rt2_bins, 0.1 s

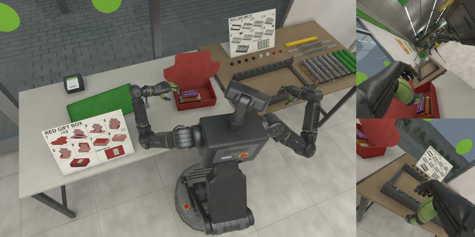R 302 -473 191, 17 6 -98, 97 17 18, 69, tips 15 6 125, 21 90 126, 4 90 125, -12 90 121, -28 91 108. L 358 217 283, 8 -61 -79, -11 78 -61, 51, tips 15 -14 124, 21 -79 125, 4 -80 125, -12 -80 122, -28 -82 109. Base. Camera -475 363 1319, 54 -12 -83, -18 -98 2

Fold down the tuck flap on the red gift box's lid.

0 139 142 132 131 126 143 75 128 124 128 128 128 128 128 129 128 128 128 128 128 128 128 138 129 129 128 144 141 120 128 128 128 128 128 128 128 128 128 128 128 128 128 128 128 128 128 128
